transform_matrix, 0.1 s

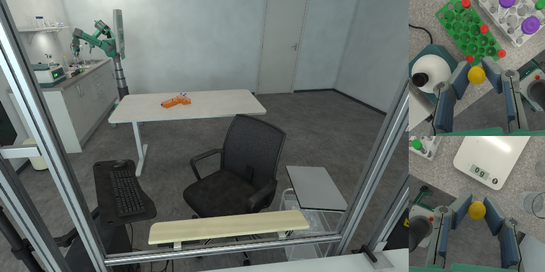R 438 -221 1141, 39 10 -91, 26 -97 0, 16. L 522 119 1139, 34 -20 -92, -52 -86 0, 15. Base. Camera -866 3621 1607, -11 -87 -49, -99 14 -2
right matrix: 0.882 0.257 0.394 0.438 0.236 -0.966 0.101 -0.221 0.407 0.004 -0.913 1.141; gripper: 0.016
left matrix: 0.787 -0.516 0.338 0.522 -0.476 -0.857 -0.199 0.119 0.392 -0.004 -0.920 1.139; gripper: 0.015
base: 0.000 0.000 0.000

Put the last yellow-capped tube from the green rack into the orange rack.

right matrix: 0.882 0.256 0.395 0.438 0.236 -0.967 0.101 -0.221 0.407 0.004 -0.913 1.141; gripper: 0.000
left matrix: 0.741 -0.596 0.309 0.472 -0.550 -0.803 -0.229 0.117 0.384 0.000 -0.923 1.140; gripper: 0.000
